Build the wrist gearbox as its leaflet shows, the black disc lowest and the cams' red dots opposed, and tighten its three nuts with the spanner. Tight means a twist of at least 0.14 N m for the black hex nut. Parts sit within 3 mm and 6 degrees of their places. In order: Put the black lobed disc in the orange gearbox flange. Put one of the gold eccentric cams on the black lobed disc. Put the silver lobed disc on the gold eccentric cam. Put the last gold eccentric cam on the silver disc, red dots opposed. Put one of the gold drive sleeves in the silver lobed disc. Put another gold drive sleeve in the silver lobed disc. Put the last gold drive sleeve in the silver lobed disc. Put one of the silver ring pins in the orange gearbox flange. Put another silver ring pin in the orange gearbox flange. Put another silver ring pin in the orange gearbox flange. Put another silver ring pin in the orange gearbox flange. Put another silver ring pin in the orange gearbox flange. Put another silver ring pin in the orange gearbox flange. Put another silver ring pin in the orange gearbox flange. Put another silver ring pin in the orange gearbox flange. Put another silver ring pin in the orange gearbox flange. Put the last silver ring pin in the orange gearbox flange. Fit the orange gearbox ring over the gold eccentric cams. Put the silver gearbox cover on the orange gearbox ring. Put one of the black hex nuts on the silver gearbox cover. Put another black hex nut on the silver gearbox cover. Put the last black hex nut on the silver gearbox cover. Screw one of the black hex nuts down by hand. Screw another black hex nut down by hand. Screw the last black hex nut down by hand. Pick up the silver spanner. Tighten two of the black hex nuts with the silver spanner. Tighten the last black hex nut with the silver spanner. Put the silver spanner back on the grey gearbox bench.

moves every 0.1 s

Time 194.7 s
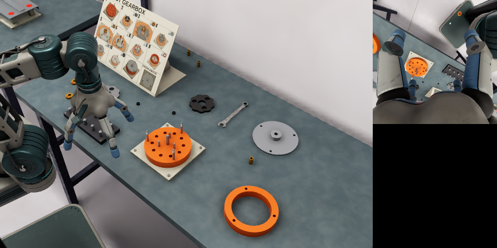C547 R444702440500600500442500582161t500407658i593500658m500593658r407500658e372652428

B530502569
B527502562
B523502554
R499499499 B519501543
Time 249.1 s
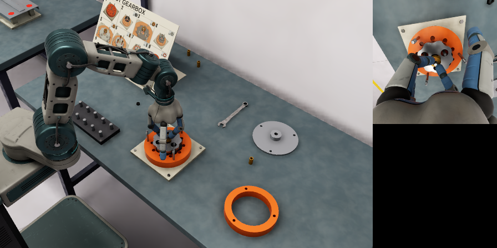C547 R485753480500600501600500491010t500486657i599500655m500515658r403500655e426653458

R501496501500504500500
R501498501500507500500
R501500501500508500500
R501501501500508500500
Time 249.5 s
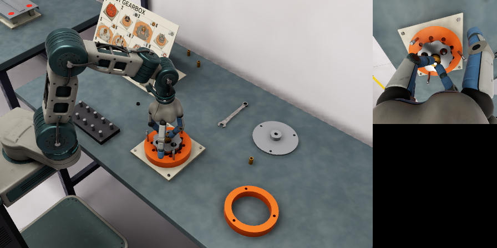C547 R485752480499600500599501483010t500486658i599500655m500515658r403500655e426653459

R501501501500508499500
R501501501500508499500
R501500501500508500500
R501500501500507500500
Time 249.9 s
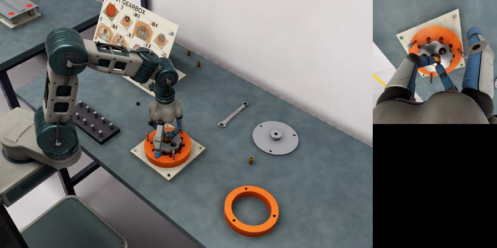C547 R485752480500600500595500470010t500486658i599500655m500515658r403500655e426653459

R501500501500504500500
hold
hold
R501501501
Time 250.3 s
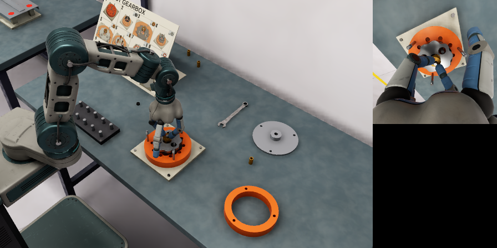C547 R485752480499600500594500467010t500486658i599500655m500515658r403500655e426653460

R501504501
R501506501
R501506501
R500499500
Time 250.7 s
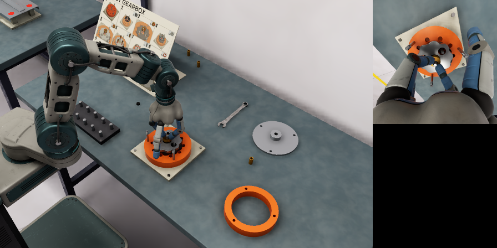C547 R486753480500600500594500467010t500485658i599500655m500514657r403500655e427653460

R500498501
hold
hold
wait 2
R500497501
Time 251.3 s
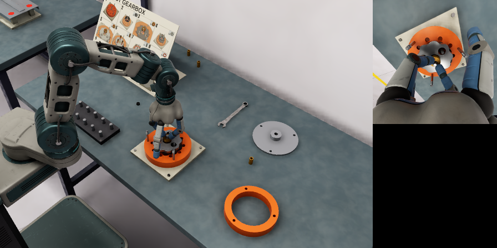C547 R486753480500600500594500467010t500486658i599500655m500515658r403500655e426653460

R500495501500498500500
R500496501500496500500
R500499501500494499500
R500501501500493499500
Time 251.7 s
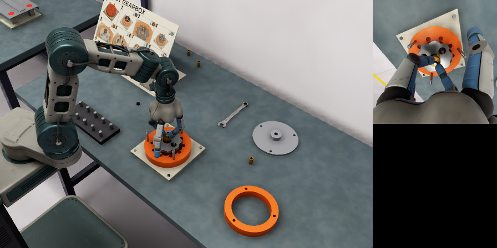C547 R485752480500600500596500472010t500486658i599500655m500515658r403500655e426653460

R500501501501492500500
hold
hold
hold
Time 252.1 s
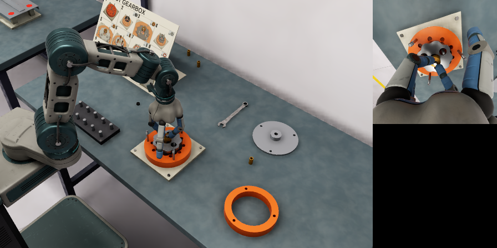C547 R485752480500600500598500478010t500486658i599500655m500515658r403500655e426653459

R500501501
R500504501
R500506502
R500507502
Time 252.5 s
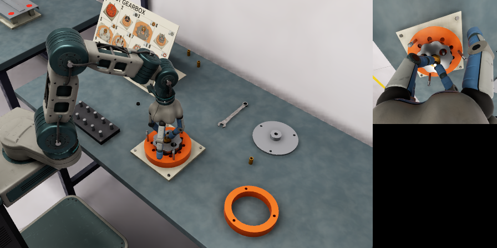C547 R485753480500600500598500478010t500486658i599500655m500515658r403500655e426653459

R500500500
R499499501
R499499501
hold
